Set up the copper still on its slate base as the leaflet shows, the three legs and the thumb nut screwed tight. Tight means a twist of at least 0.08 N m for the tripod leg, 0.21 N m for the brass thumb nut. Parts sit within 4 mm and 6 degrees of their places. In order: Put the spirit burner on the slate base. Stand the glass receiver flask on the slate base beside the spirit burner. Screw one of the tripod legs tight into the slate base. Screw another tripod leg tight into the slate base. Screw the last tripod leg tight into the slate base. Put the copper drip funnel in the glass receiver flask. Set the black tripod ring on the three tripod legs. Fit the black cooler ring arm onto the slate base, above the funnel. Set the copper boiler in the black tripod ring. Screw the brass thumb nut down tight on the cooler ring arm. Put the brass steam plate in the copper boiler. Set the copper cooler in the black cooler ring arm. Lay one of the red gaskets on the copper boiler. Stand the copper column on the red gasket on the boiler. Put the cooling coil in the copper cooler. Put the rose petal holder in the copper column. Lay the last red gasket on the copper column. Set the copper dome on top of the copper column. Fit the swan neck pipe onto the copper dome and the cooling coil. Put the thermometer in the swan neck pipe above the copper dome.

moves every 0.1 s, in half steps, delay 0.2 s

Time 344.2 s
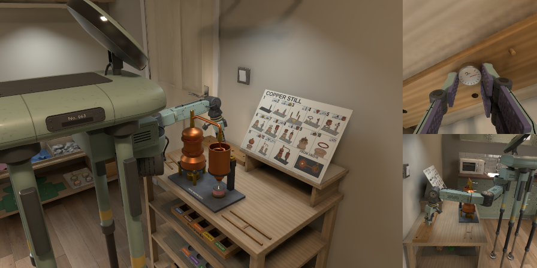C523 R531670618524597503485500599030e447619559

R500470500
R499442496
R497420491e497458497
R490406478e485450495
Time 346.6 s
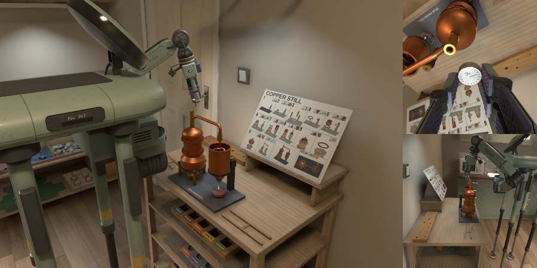C523 R495583546524597504485499599030e411580536

R492518484e477502485
R499516496
hold
hold
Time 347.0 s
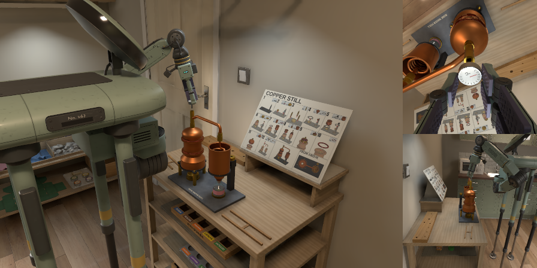C523 R493585543524597504485500599030e407580533

hold
hold
R500504500
R499508498501500502500
R499510498
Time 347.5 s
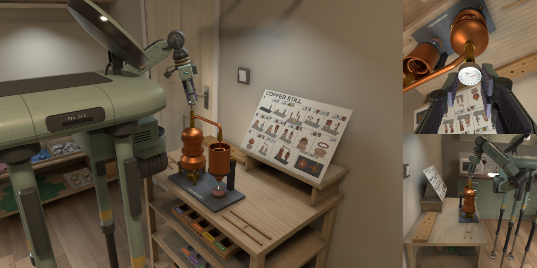C523 R493586543524597503485500599030e407580534

R500510500
R501510502
R500510500
R500510500
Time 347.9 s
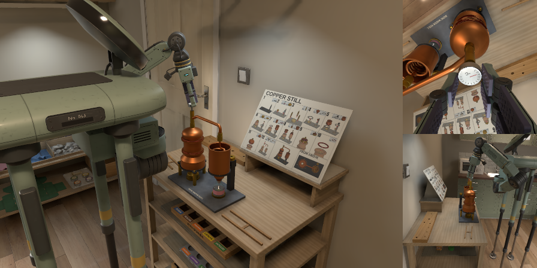C523 R493588543523597504485500599030e406581534

R500512500
R500512500
R500510500
R500510500
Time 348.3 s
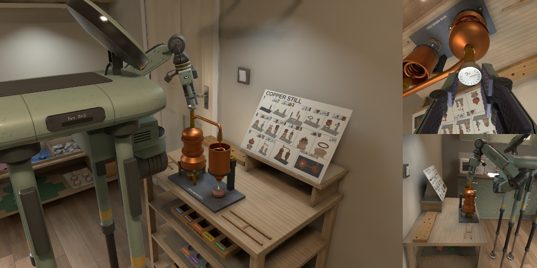C523 R493590543523597504485500599030e406583534

R500510500
R500510500
R500508500
R500500500
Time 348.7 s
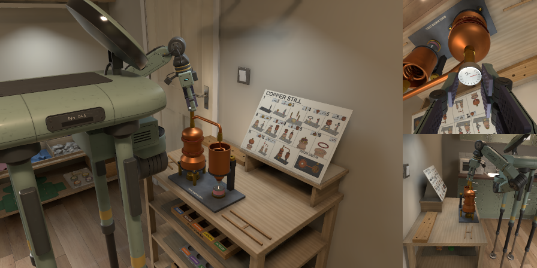C523 R493592543523597504485500599030e405584535

hold
hold
hold
hold
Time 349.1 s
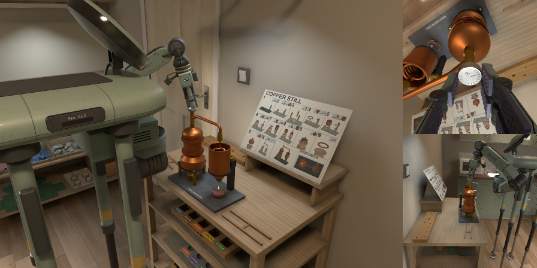C523 R493592543523597504485500599030e405584535

hold
R500500500500500500515
R500500500500500500513
hold
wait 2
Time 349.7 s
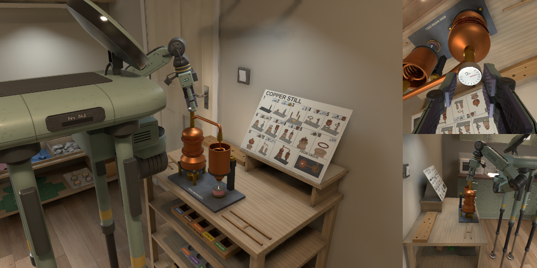C523 R493592543523597504485500599044e405584535

hold
R500488500502500499500
R500474500504500499500
R499458496506500498500
R498452494506500498500
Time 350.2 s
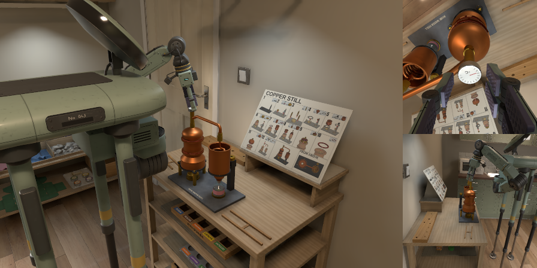C523 R493590543523597505485498599044e406583534

R498466494e513494506
Re520518525
R500500500500500500540e523530532
R491494482502500499540e500510506
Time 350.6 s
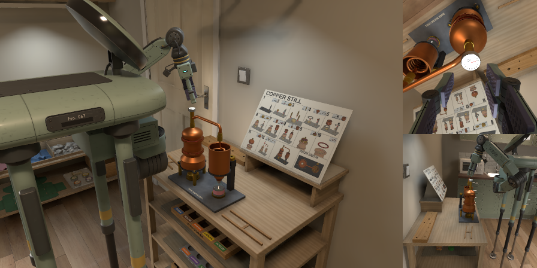C523 R493583542524597507485496599043e409582536

R476484451507500495540e475492477
R461484425511500494540e459490464
R457490412511500494540e456496463
R457496413509500497540e459498464
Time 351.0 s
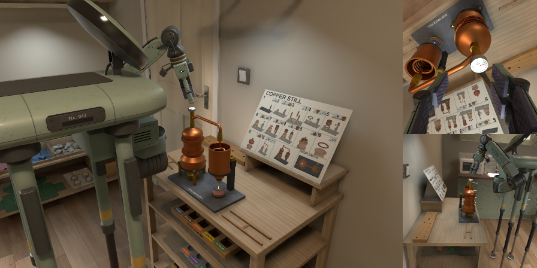C523 R489581533527596512485492599066e405583534

R462498420508500497540
R471498438506500498536
R481498460
R488500479500502500500
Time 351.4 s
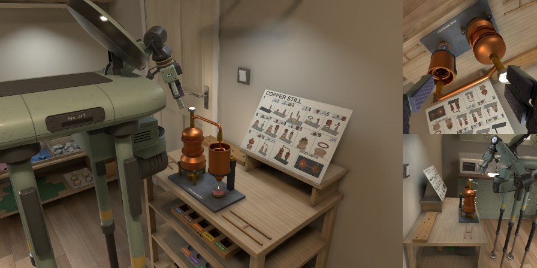C523 R481580517530593519484485598101e398582527

hold
hold
hold
hold
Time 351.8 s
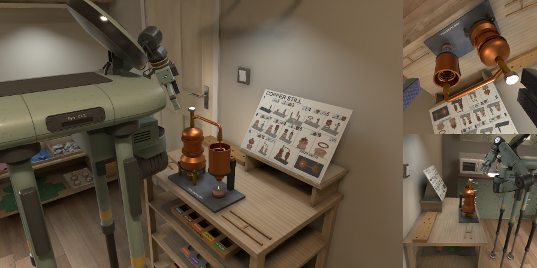C523 R479580514530593519485485598120e397582526

hold
hold
hold
hold
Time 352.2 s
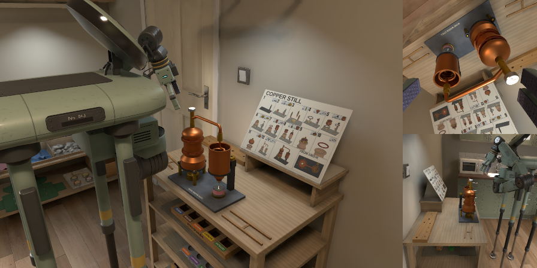C523 R479580514530593519485485598120e397582526

hold
hold
hold
hold
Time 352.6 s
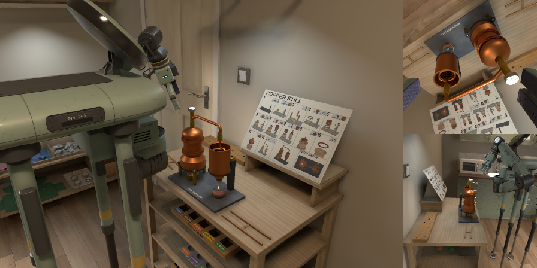C523 R479580514530593519485485598120e397582526

done
